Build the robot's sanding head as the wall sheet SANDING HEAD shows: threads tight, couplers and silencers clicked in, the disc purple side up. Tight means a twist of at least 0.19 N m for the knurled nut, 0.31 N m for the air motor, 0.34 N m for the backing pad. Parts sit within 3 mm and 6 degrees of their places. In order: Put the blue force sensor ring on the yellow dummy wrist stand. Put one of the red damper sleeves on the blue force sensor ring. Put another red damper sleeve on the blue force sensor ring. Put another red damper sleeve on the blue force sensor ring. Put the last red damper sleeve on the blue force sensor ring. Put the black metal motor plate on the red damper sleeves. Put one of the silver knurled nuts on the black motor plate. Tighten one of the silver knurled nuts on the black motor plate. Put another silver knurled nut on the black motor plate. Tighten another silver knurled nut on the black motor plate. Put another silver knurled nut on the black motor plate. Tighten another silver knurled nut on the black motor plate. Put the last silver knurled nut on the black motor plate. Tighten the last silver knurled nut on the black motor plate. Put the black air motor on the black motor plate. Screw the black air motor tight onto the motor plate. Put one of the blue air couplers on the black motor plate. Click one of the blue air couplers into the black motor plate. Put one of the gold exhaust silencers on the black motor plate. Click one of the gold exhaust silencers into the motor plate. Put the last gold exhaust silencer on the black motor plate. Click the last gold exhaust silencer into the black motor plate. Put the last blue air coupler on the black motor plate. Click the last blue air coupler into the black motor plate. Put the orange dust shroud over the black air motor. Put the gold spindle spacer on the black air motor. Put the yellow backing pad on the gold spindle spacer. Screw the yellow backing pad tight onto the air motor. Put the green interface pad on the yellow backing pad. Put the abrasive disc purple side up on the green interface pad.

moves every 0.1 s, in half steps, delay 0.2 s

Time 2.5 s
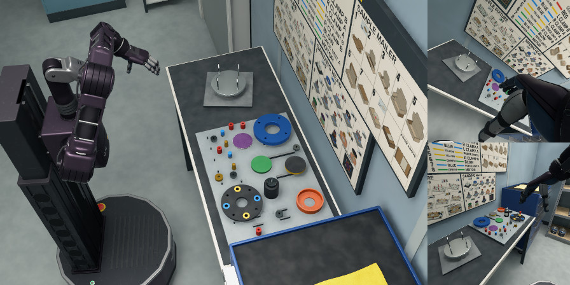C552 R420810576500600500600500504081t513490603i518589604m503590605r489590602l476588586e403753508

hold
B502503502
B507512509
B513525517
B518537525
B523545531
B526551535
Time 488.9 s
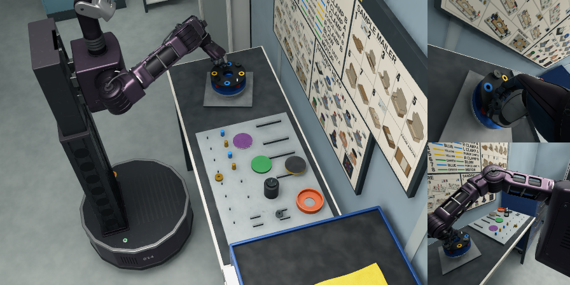C552 R483867640500600501589501455023t514520605i521555606m505556605r491535547l482535543e459791591

Rt499500500i499501500l501498503
R498498500500494500500l501499504
R498500500500478500500r500500502l500500503e515502483
R498500500500456500500r500500502e531508462
R498500500500432500500l500500501e549520440
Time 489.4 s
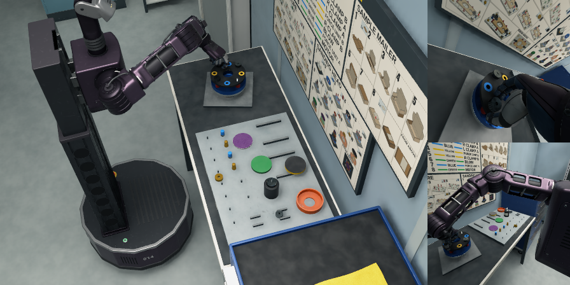C552 R483867640500600501591501458035t513515605i520563606m506563605r492534552l482533548e460791590

R498500502500416500500r500500502e557532420
R498498502500410500500l501499501e558544410
R498500502502408500500e547536414
R500498502502408500500e534514423
R498500502502408500500e524500434
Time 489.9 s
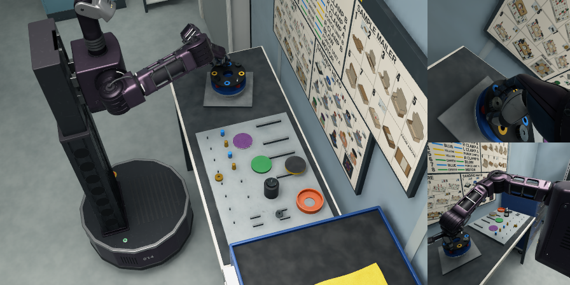C552 R483867641499600499598501521035t513516605i520563606m505563605r492533555l482533550e472798571

R498498502500408500500
R496500500500410500500
R498500500500412502500
R498500500500418502500
R500498502502434500500
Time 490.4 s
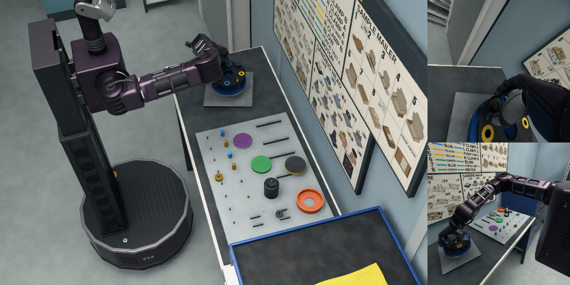C552 R482868641500600499552501585035t513516605i520563606m505563605r492533555l483533550e476797558

R500496502504450500500
R500498502502472500500
hold
hold
Rt500502500i500498500m500499500
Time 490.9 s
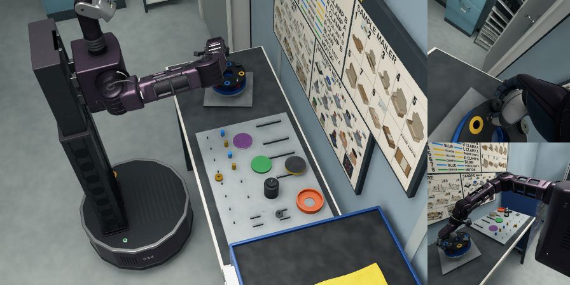C552 R483867641500600500510500599035t513516605i520563606m505563605r492533555l483533550e477798556

Rt500505500i500494500m500495500
Rt500505500
Rt500505500i500494500m500495500
Rt500505500i500494500m500495500
Rt500502500i500494500m500495500
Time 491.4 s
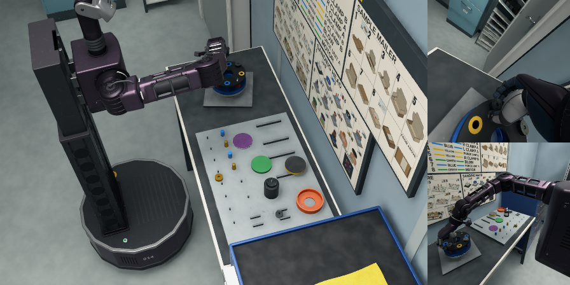C552 R483867641500600500510500599024t513520605i520557606m505558605r492533555l483533550e477798556

Rt500499500i500494500m500495500
Rt500505499i500497499m500498499
Rt501513497i499495498m500496498r500501498l500501499
Rt502520494i498493497m499493497r500500497l500500498
Rt502520494i498492497m499492497
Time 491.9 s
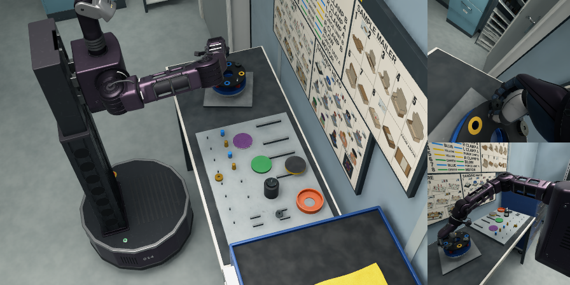C552 R483867641500600500510500599019t513522605i520552606m506554605r492534555l482533550e477798557

R498500500500510500500i498491497m499491497r500500498l500500498
R498500500500524500500m500491496r500500498l501500498
R498500500498544500500r500500498e497490508
R498500500498564500500r500500498l500500498e499504508
R500500500500576500500e499514514
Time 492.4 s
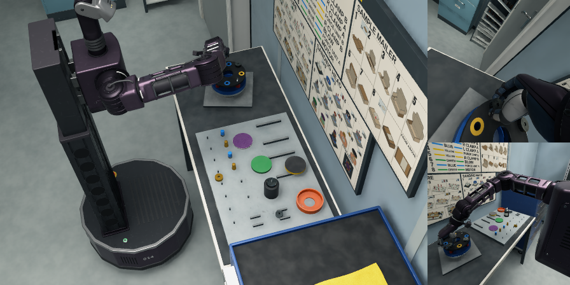C552 R482867641500600499526501597018t513523604i519552605m505555605r492534551l483533547e476796557

R500498500502580500500t502518494r500500498l500500498e496514524
R500498500500580498500e491510535
R498500498500580498500e486508547
R498500498500580500500i499490497r500501499l500501499
R498498498500580500500
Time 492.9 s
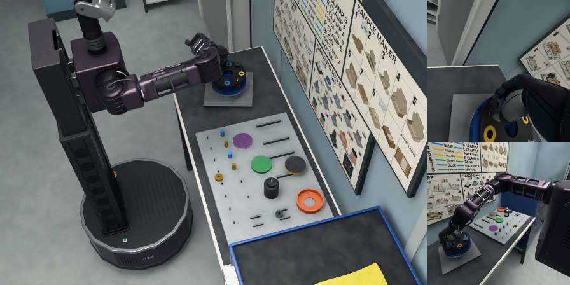C552 R483867641500600500581500559017t513524604i520553606m505555605r492533549l482533544e475798564

R498498498500578500500
R498500498498578500500e471492562
R498500496498578500500t501518494r500501499l500501499e456462575
R498500496498578498500e443450580
R498498496500570498500e444460570
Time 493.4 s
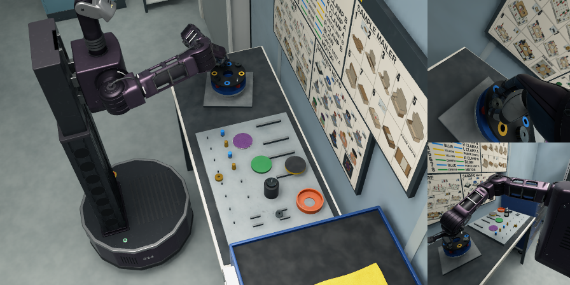C552 R483867641499600500600501494017t513524604i521553606m505555605r492535548l482534543e468797580

R498498496500554500500e456476553
R498498496500534502500r499501499e473488532
hold
hold
hold
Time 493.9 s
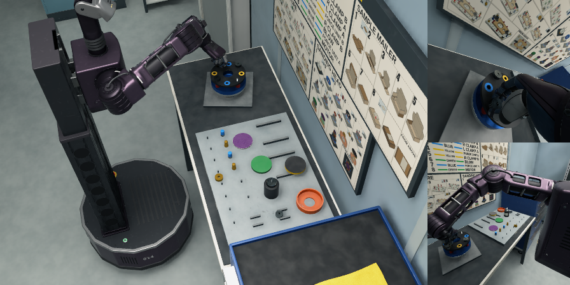C552 R483867640500600501589501454017t513524604i521553606m505554605r491536547l482535543e459791591

Rt500513497i498492498m500494498
Rt500504499i499498499m500498499
Rt500499500i500501500m500501500
Rt500497500i500503500m500503500
Rt500495500i500506500m500505500
Rt499492499i500510499m500507500r500500501l500499501
Rt499495500i499508499r500498505l500498504
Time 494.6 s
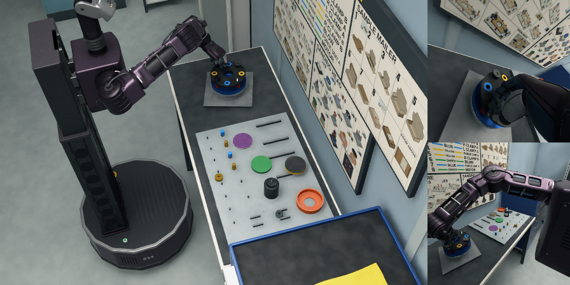C552 R482867640499600500589501454025t514520605i521557606m505557605r491536547l482535543e459791591

Rt499498500i499503500r500499504l500499503
R498500500500496500500t500501500r500499505l501499505
R498500500500480500500t500501500r500500504e513502485
R498498500500460500500r500499504l501500503e529506466
R498500502500436500500r500500502e545516443
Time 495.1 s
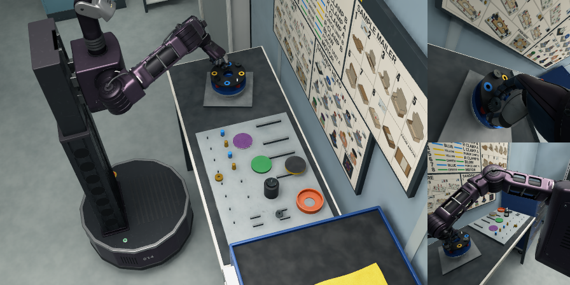C552 R482867640499600500591501459035t513516604i520563606m505563605r491534553l482533548e460791590

R498500502500418500500l500500501e554530426
R498500502500410500500e557544412
R500498502502408500500e549538412
R500498500502410500500e536516423
R498500502502408500500
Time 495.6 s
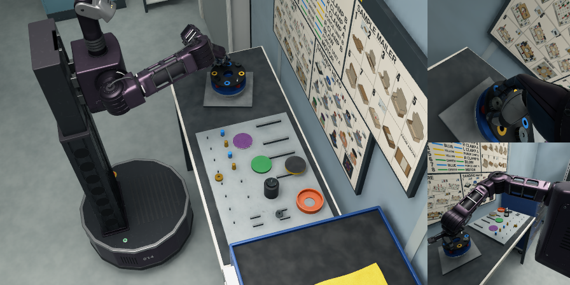C552 R483867641499600499596501526035t513516604i520563606m505563605r491534555l482533550e472798572

R496500502502408500500
R496502500500408500500
R498500500500412500500
R498500500500418502500
R498498502502430502500
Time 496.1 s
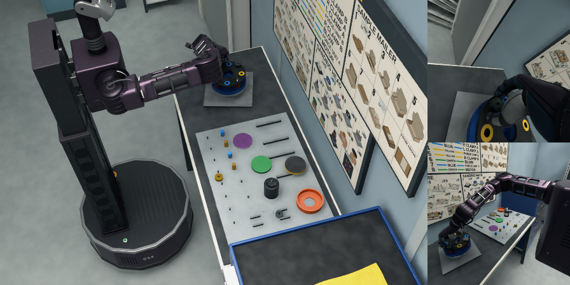C552 R482867641500600499555501584035t513516604i520563606m505563605r491534555l482533550e476798560

R500496502502446500500
R500498502502468500500
hold
hold
hold
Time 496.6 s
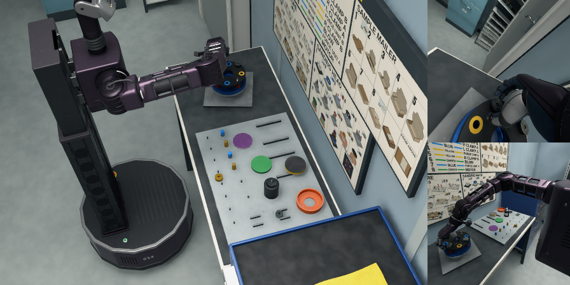C552 R483867641500600500510500599035t513516604i520563606m505563605r491534555l482533550e477797557

Rt500505500i500494500m500495500
hold
Rt500505500i500494499m500495500
Rt500504500i500493500m500495500
Rt500504500m500495500
Rt500499500i500495500m500495500
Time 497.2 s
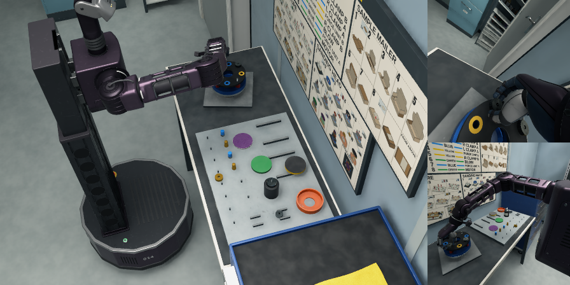C552 R483867641500600500510500599022t513521605i520555605m505556605r491534555l482533550e477797557

Rt500502499i500498499m500499499
Rt501510497i499495498m500496498r500500499l500500499
Rt501517495i498493497m500494497r500500497l501500498
Rt501519495i498492497m499492497
R498498500500508500500l501500498
R498498500500522500500t502517495r500500498l500500498
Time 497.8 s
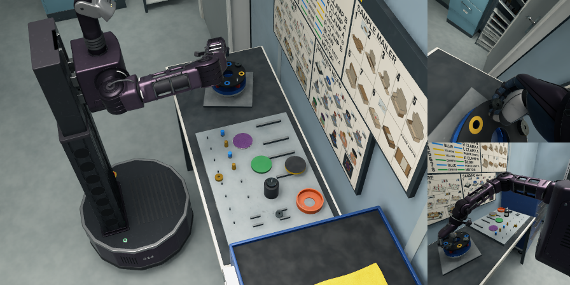C552 R482867641499600500510500599018t513523604i520552605m505555605r491534553l483533548e477797557

R498500500498540500500i499491498r500500498l500500498e498492506
R498500500498560500500r500500498l500500498e500508506
R500500500500574500500e499514510
R500500500502578498500t501516495m500491496r500501498l500501498
R500500500500580498500
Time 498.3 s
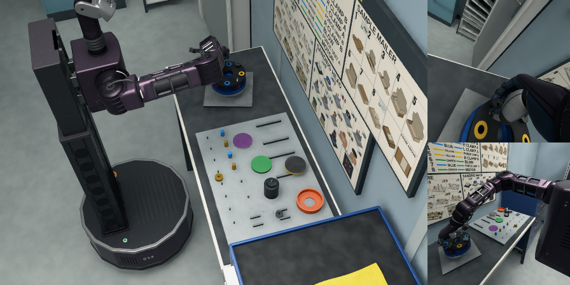C552 R482867641499600499547501588017t513524604i520552606m505555605r492534550l482533545e476797558

R498500500500580500500
R498500498500580500500i498491497m500491497r500501498l500501499
R498498498500578500500
R498500498498580500500
R498500496498578500500e471492564
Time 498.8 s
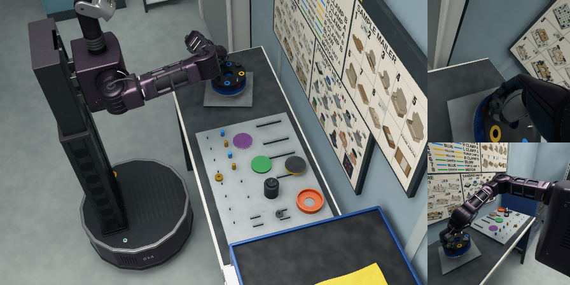C552 R483867641499600501593500537018t513524604i520553606m505555605r492535548l482535543e474800569

R498500496498580500500e456462575
R498500496498578500500e445450580
R499498494500572500500e446458572
R499498494500558500500e453472554
R498498496500538500500e467486537
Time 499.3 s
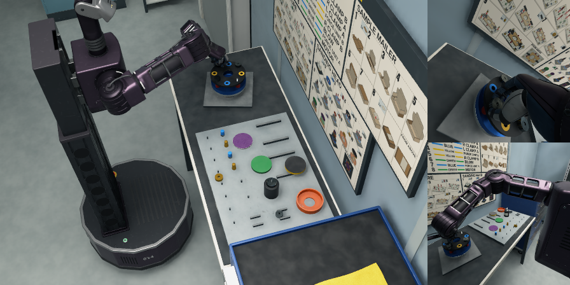C552 R483867641500600501596501471018t514524604i520553606m505555605r492535547l482535543e463793586

R498498496498518500500
hold
hold
Rt499513496i499492497m500494497
Rt500505499i499497499m500498499
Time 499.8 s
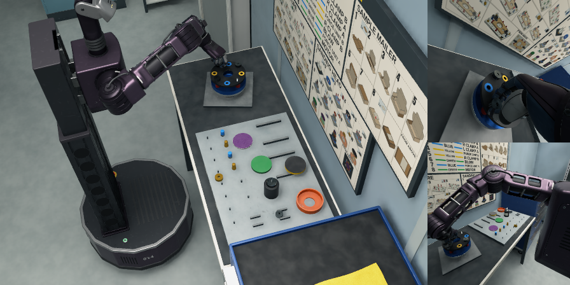C552 R483867640500600500589500455018t514523604i520553606m505555605r492535547l482535543e459791591

Rt500499500i500501500m500501500
Rt500497500i500503500m500503500
Rt499496500i500505500m500505500
Rt499493500i500510499m500507500r500499503l500499503
R498500500i499508499m500505500
Rt499498500i499504500r500498504l501498503
Rr500499505l501499504
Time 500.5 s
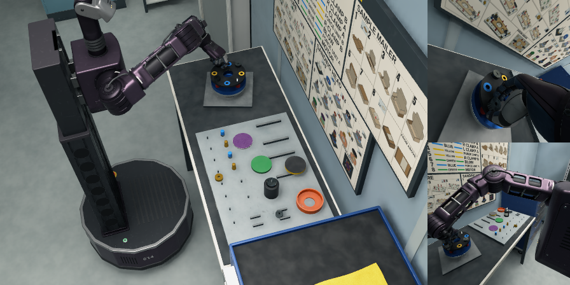C552 R482867640500600500589500455034t514516604i520563605m505562605r492535550l482534545e459791591

R498498500500484500500i500499500e511500487
R498500500500464500500e527502470
R498500500500440500500r500500501l500500501e544512447
R498500502502422502500r500500501l500500501e556526426
R498500502502410502500e559542413
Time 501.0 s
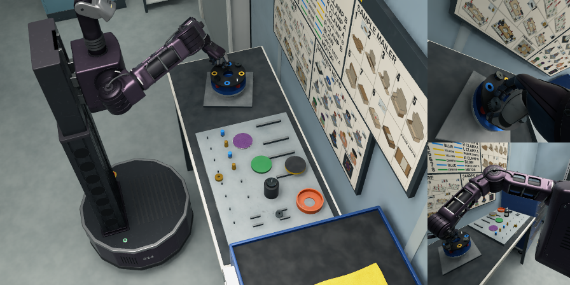C552 R482867640500600500597500476034t513516604i520563605m505563605r492533555l482533549e463792586

R500498502502408500500e552542410
R500498502502408498500e539522419
R498500502500408498500
R496500500500408500500
R496500500500408502500
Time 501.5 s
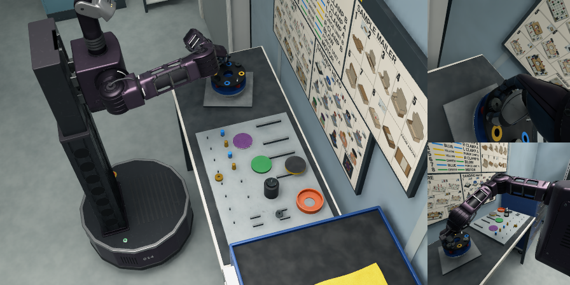C552 R483867641500600500585500553034t513516604i520563605m505563605r492533555l482533550e474798566

R498500500500412502500
R498500500500414502500
R498498502502426500500
R500496504504442500500
R498498502502464500500
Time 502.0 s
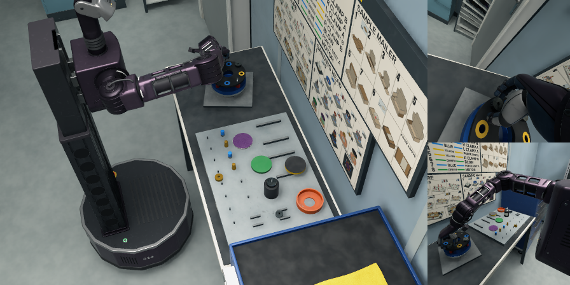C552 R482867641500600499531502595034t513516604i520563605m505563605r492533555l482533550e476796558

hold
R498500502500496500500
hold
hold
Rt500505500i500496500m500495500
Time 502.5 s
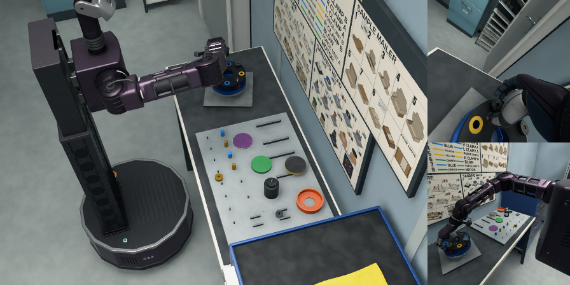C552 R482867641500600500510500599034t513516604i520563605m505563605r492533555l482533550e477797557

hold
R498498500t500505500i500496500m500495500
Rt500504500i500496500m500495500
Rt500504500i500496500m500495500
Rt499499500i500496500m500495500
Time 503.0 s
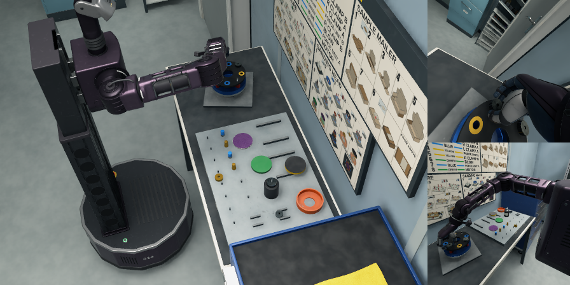C552 R482867641500600500510500599024t513521605i520558605m505557605r492533555l482533550e477797557

R498500502500504500500i500496500m500501500
R498502500498518500500i500496500
R498502500498536500500i500496500e498492506
R498502500498558500500t500504499i500499499m500498499e498502504
R498500500500572500500t501510498i499497499m500494498r500500499l500500499e499512508
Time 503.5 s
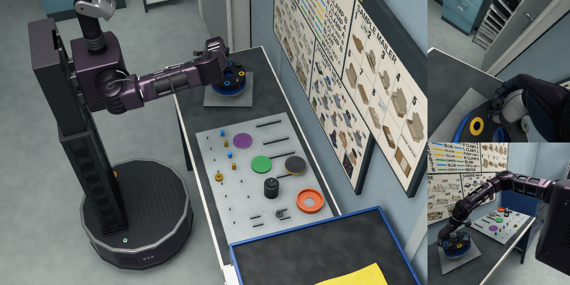C552 R482867641500600499518501598022t512520605i520553605m505556605r492533555l482533550e477796557

R500498500502578498500t502516496i499494498m499491497r500500497l500500498
R500498500502580498500t502517495i498491497m499489496l501500498
R500498500500580500500r500500497l501500498
R500498498500580500500l501500498
R500498498500578500500t500511497i499493498m500493498r500500498l500500498
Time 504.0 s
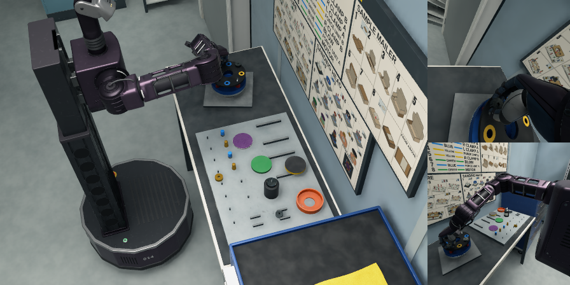C552 R482868641499600500577501563018t513524604i520553605m505555605r492533552l483533548e475799563

R498498496500578498500r500500498l500500498
R498498496498580500500r500500498l500500498e473496560
R498500496498578500500r500500498e460468573
R498498496498578500500t500513496i498492497m500492497r500501498l500501498e447448580
R497498494498574498500t500515495i498491497m500491496e444456576
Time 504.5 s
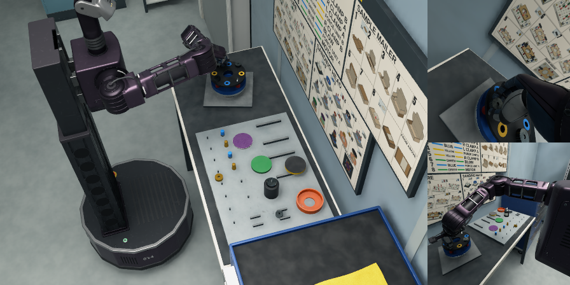C552 R483868641499600501600501499018t513523604i520553605m505555605r492533549l482533545e469798578

R497498494500562500500t499516495i498490497e451470560
R497498494500542500500r500501499l500501499e465482539
R497498494500522500500e480492520
hold
R496498496
